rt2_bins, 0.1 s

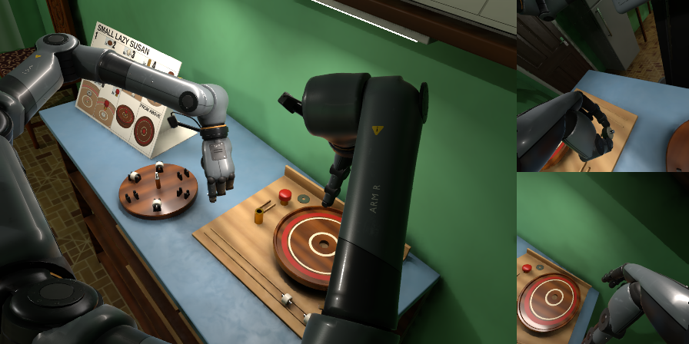R 557 -241 338, 0 0 -100, 100 0 0, 96, tips 17 -13 122, 29 106 123, 6 107 125, -18 107 121. L 482 82 103, 4 5 -100, 34 94 6, 7, tips 16 -28 123, 25 -60 125, 6 -45 64, -13 -42 56. Base. Camera 126 -526 776, 47 59 -65, 80 -60 4

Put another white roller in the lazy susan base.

0 128 128 128 128 128 128 0 128 128 128 128 128 128 128 128 128 128 128 128 129 145 128 126 129 142 255 128 128 128 128 128 128 128 128 128 128 128 128 128 128 128
